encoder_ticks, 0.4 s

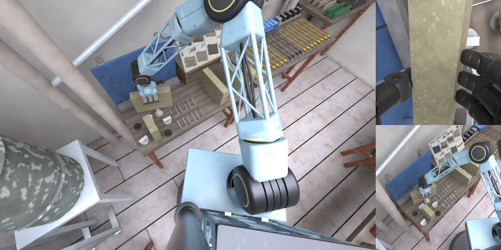R joints -19 53 42 106 -76 39 -92, 543 523 212, 25 11 -96, -90 -35 -27, 48, tips 0 -37 175, 30 35 178, 0 35 178, -30 35 178. Torso joints 637. Base. Camera 0 212 1016, 41 6 -91, 14 -99 0
1836,2654,2528,3258,1180,2490,999,48,0,-37,175,30,35,178,0,35,178,-30,35,178,637,0,0,2048

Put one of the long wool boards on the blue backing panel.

1767,2714,2535,3190,1114,2479,890,34,0,-20,171,30,24,176,0,24,176,-30,24,176,637,0,0,2048
